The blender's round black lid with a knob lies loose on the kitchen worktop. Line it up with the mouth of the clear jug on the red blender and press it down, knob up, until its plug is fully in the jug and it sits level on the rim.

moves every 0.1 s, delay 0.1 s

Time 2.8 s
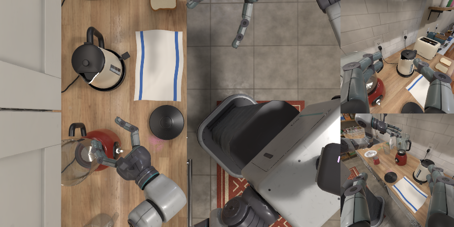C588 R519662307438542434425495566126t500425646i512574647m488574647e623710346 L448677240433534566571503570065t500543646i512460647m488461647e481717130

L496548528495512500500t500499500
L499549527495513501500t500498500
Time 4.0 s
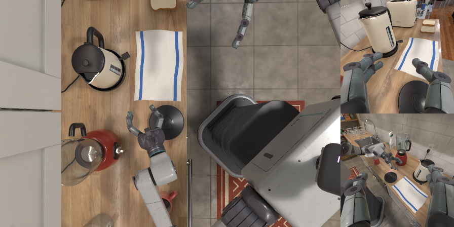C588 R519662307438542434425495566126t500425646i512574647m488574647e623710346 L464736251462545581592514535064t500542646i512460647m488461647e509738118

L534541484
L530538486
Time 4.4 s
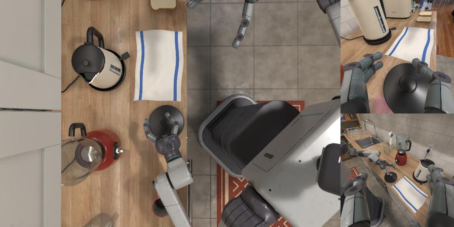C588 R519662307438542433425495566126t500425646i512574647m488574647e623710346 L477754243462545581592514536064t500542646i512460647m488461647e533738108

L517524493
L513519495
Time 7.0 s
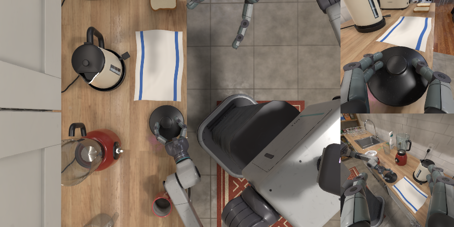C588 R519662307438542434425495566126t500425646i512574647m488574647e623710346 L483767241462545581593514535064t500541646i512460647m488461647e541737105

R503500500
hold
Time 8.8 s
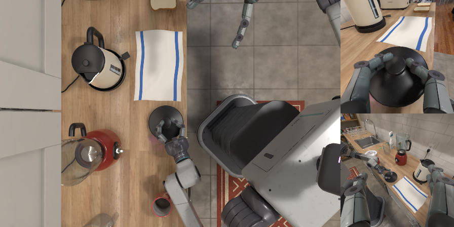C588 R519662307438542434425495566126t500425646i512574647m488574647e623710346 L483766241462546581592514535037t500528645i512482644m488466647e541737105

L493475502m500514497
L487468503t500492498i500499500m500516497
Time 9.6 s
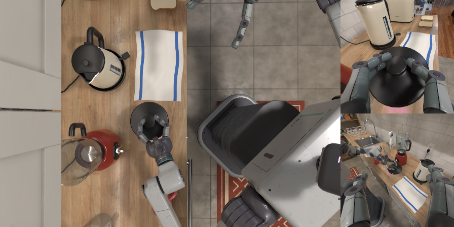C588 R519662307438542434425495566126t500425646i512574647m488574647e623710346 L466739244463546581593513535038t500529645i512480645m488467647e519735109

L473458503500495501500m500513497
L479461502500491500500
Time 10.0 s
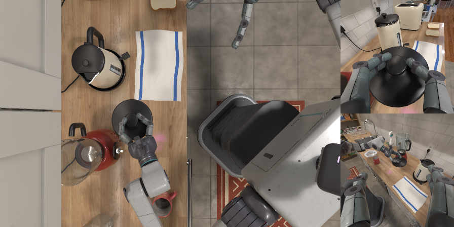C588 R519662307438542434425495566126t500425646i512574647m488574647e623710346 L454721245457546578590514541038t500529645i512480645m488467647e503728114

L494462497500481501500m500514497
L499462496500481501500m500515497
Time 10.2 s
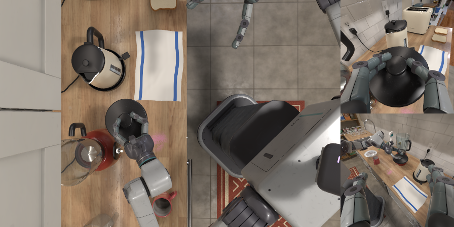C588 R519662307438542434425495566126t500425646i512574647m488574647e623710346 L451714245448546572585513552039t500529645i512479645m488467647e496724117

L505463494500481500500
L509465492500482500500e475420502
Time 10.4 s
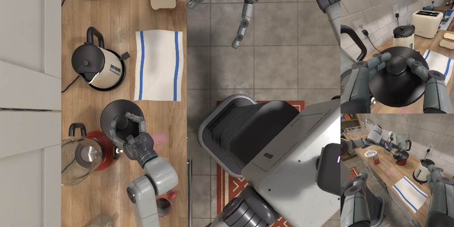C588 R519662307438542434425495566126t500425646i512574647m488574647e623710346 L450704244437546562574514565039t500529645i512479645m488467647e485707120

L509471492500485500500
L507475492500487500500e504404496
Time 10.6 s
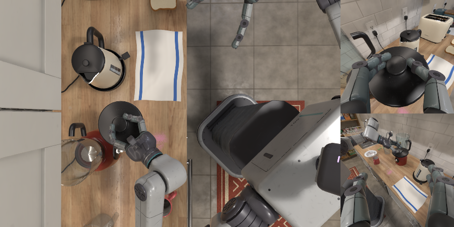C588 R519662307438542434425495566126t500425646i512574647m488574647e623710346 L451699242431546556568514572039t500529645i512479645m488467647e482698120

L507478494500489500500e509426504
L508479497500489500500
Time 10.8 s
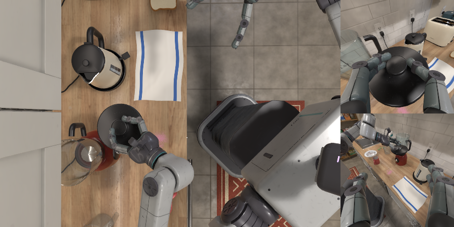C588 R519662307438542434425495566126t500425646i512574647m488574647e623710346 L452692239425546547559514580039t500529645i512479645m488467647e485668120

L506473496500487500500
L505470496500486500500
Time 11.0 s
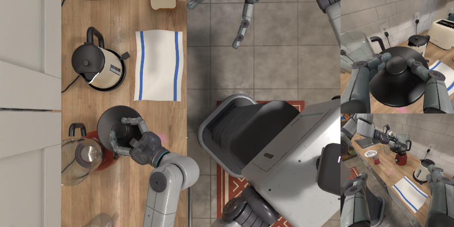C588 R519662307438542434425495566126t500425646i512574647m488574647e623710346 L453688238421546541552514585039t500529645i512479645m488467647e487655123

L504473497500487500500
L502477498500489500500
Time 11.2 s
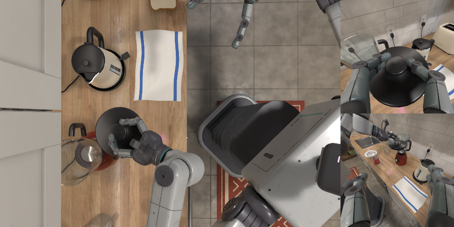C588 R519662307438542434425495566126t500425646i512574647m488574647e623710346 L453683237418546534545514588039t500529645i512479645m488467647e489650125

L501483498500492500500
L501487498500494500500
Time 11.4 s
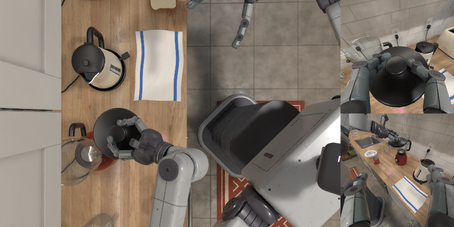C588 R519662307438542434425495566126t500425646i512574647m488574647e623710346 L453677237415546526536514592039t500529645i512479645m488467647e492641129

hold
hold
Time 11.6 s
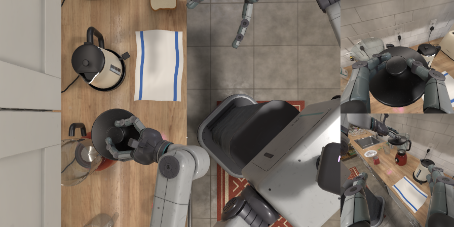C588 R519662307438542434425495566126t500425646i512574647m488574647e623710346 L453675236414546523532514594039t500529645i512479645m488467647e493639130

hold
hold
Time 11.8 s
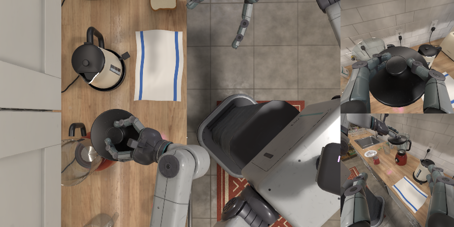C588 R519662307438542434425495566126t500425646i512574647m488574647e623710346 L453675236414546523532514594039t500529645i512479645m488467647e493639130

L496501497500499501500
L487502493500498500500
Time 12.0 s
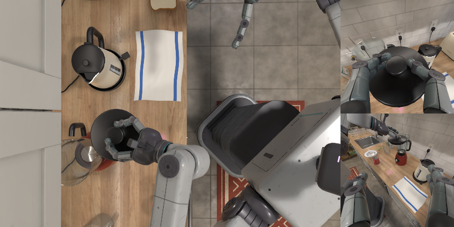C588 R519662307438542434425495566126t500425646i512574647m488574647e623710346 L452675236414546522532514594039t500529645i512479645m488467647e493639130

L479502488500497500500
L472502484499496500500
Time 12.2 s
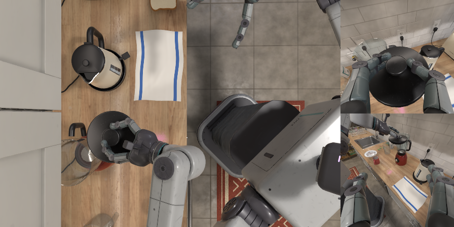C588 R519662307438542434425495566126t500425646i512574647m488574647e623710346 L447675233414546521530514594039t500529645i512479645m488467647e492643128

L467502481499496500500e488530490
L463501480499495500500
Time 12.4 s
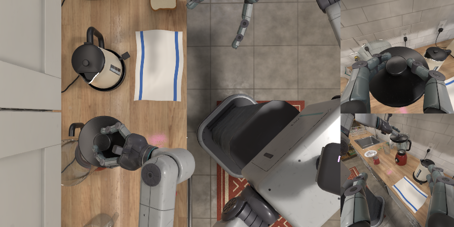C588 R519662307438542434425495566126t500425646i512574647m488574647e623710346 L441676230413546518528515595039t500529645i512479645m488467647e491645126

L463500479
L465499480
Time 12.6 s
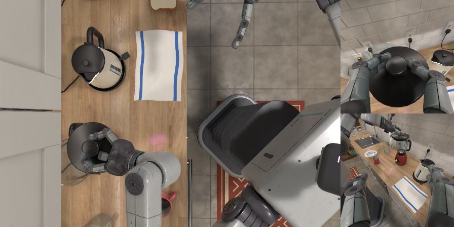C588 R519662307438542434425495566126t500425646i512574647m488574647e623710346 L431676225413547515524515596039t500529645i512479645m488467647e489654122

L470499482
L474500484
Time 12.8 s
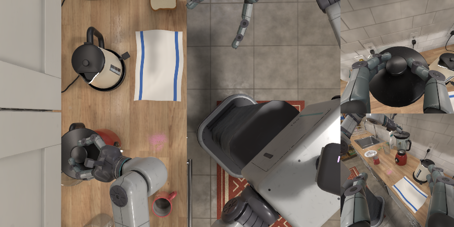C588 R519662307438542434425495566126t500425646i512574647m488574647e623710346 L425676222413547515525515596039t500529645i512479645m488467647e488658120

L479500486
L483500489e493524500
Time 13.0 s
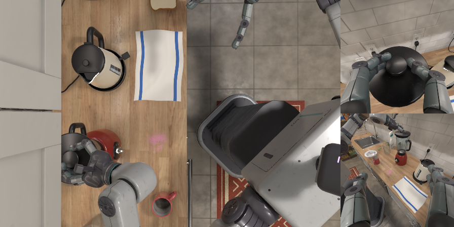C588 R519662307438542434425495566126t500425646i512574647m488574647e623710346 L418676218413547515525515596039t500529645i512479645m488467647e486668118

L489502492
L494504494
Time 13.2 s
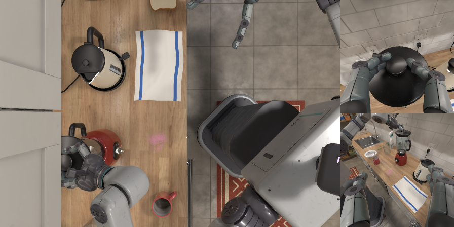C588 R519662307438542434425495566126t500425646i512574647m488574647e623710346 L415676216413547515525515596039t500529645i512479645m488467647e485674118

hold
hold
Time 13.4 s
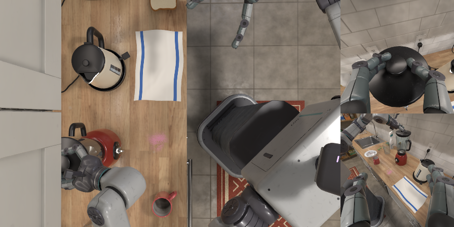C588 R519662307438542434425495566126t500425646i512574647m488574647e623710346 L414677216413546515524515596039t500529645i512479645m488467647e484675118

hold
hold
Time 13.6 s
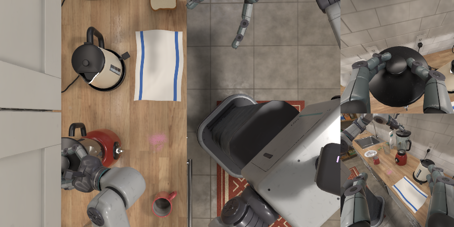C588 R519662307438542434425495566126t500425646i512574647m488574647e623710346 L414677216413546515524515596039t500529645i512479645m488467647e484676118

hold
hold
L502500497
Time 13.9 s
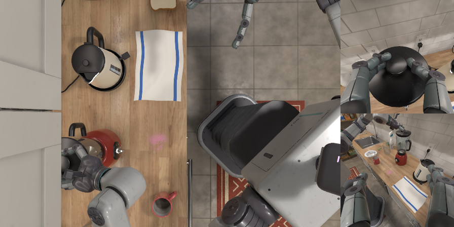C588 R519662307438542434425495566126t500425646i512574647m488574647e623710346 L414677216413546515524515596039t500529645i512479645m488467647e484676118

hold
hold
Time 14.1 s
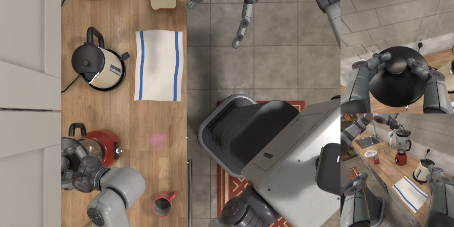C588 R519662307438542434425495566126t500425646i512574647m488574647e623710346 L414677216413546515524515596039t500529645i512479645m488467647e484677118

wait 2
L504501498500500499500
L504502497
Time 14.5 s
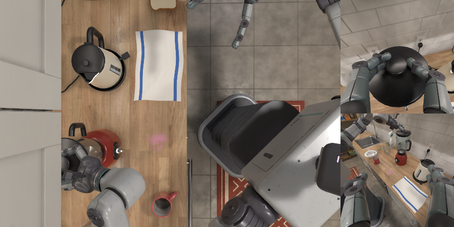C588 R519662307438542434425495566126t500425646i512574647m488574647e623710346 L414677215413546515524515596039t500529645i512479645m488467647e484677118

L503503497
L503505498
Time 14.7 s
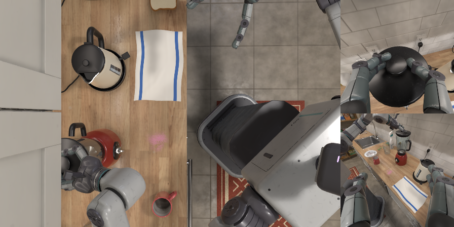C588 R519662307438542434425495566126t500425646i512574647m488574647e623710346 L414677215413547515524515596039t500529645i512479645m488467647e484679118

L503507498
L503507498
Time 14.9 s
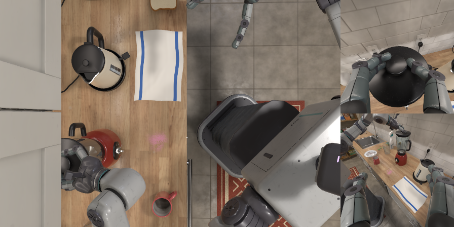C588 R519662307438542434425495566126t500425646i512574647m488574647e623710346 L414678215413547515524515596039t500529645i512479645m488467647e483681119

L503507498
L503506498
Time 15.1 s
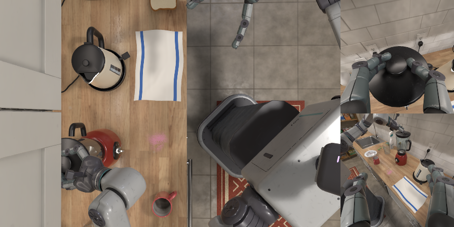C588 R519662307438542434425495566126t500425646i512574647m488574647e623710346 L414679215413547515524515596039t500529645i512479645m488467647e482685119

L503507498
L503506498e500500498
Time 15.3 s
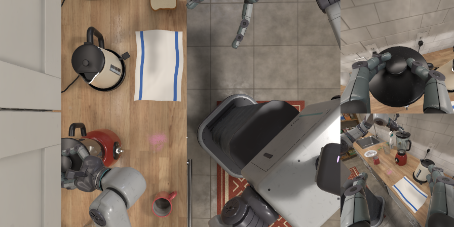C588 R519662307438542434425495566126t500425646i512574647m488574647e623710346 L414680215413547515524515596039t500529645i512479645m488467647e482686120

L503507499e502497498
L503509499500500499500e500501501
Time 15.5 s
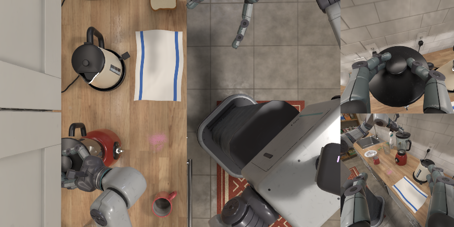C588 R519662307438542434425495566126t500425646i512574647m488574647e623710346 L414681215413547515524515596039t500529645i512479645m488468647e482688120

R501502499 L502500498500500500500t500491498i500501500e500494499
R501501499500500500500 Lm500514497
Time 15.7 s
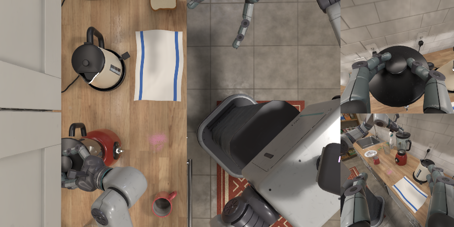C588 R519662307438542434425495566126t500425646i512574647m488574647e623710346 L414681215413546515524515596039t500529645i512479645m488467647e482688120

Lm500515497
hold
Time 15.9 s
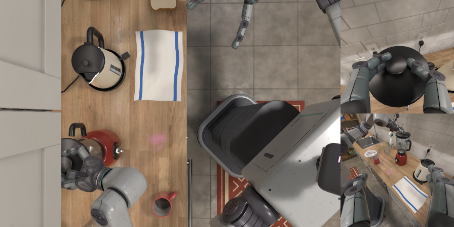C588 R519663307438543434425495566126t500425646i512574647m488574647e623710346 L414681215413546514524515596038t500529645i512480645m488467647e482687119

hold
hold
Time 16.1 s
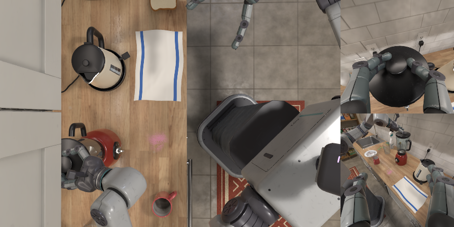C588 R519662307438543434425495566126t500425646i512574647m488574647e623710346 L414681215413546514524515596038t500529645i512480645m488468647e482687119

L503500500500500499500t500494499m500511498
Lt500498500m500503500
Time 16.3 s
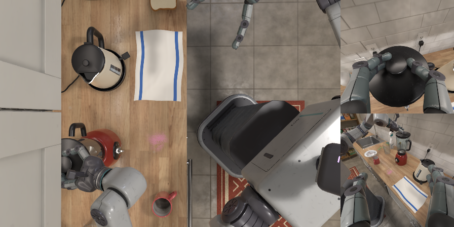C588 R519662307438543434425495566126t500425646i512574647m488574647e623710346 L414681215413547514524515596038t500529645i512480645m488467647e482686119

L503499500t500501500i500499500m500499500
L503498499t500501500i500498500m500499500
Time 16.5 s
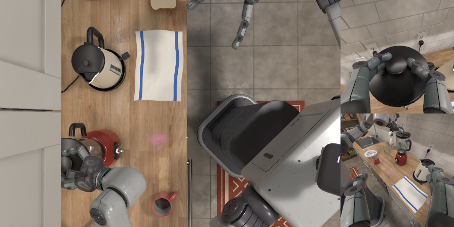C588 R519662307438543434425495566126t500425646i512574647m488574647e623710346 L414681215413547514524515596039t500530646i512480645m488467647e482685119

L508496498t500502500i500497500m500499500
L514494497t500502500i500497500m500498500
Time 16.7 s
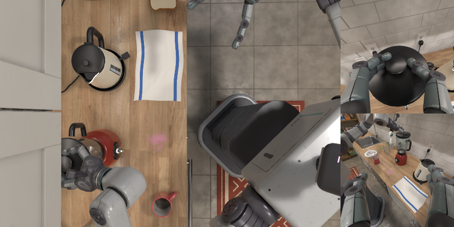C588 R519662307438543434425495566126t500425646i512574647m488574647e623710346 L414681215413547514524515596042t500531646i512479645m488465647e482685119

L523493497t500506500i500491501m500494500
L530493497t500511500i500483501m500489499
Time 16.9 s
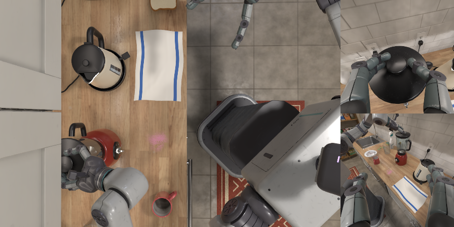C588 R519662307438543434425495566126t500425646i512574647m488574647e623710346 L417679214413547514524515596044t500532646i512477645m488465647e482686119

L538493499t500515500i500478501m500486499
L543493500t500515500i500480501m500486500
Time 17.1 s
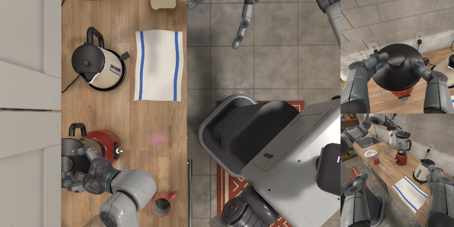C588 R519662307438543434425495566126t500425646i512574647m488574647e623710346 L424678214413547515524515596060t500539646i512467646m488458647e482686119

L543492502i500487500m500492500
L540491504i500493500m500498500
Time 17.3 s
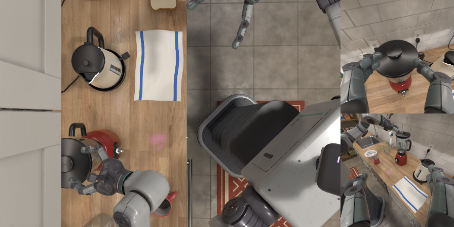C588 R519662307438543434425495566126t500425646i512574647m488574647e623710346 L430677214413547515524515596076t500546646i512456647m488451647e483685119

L534491505
L530492505
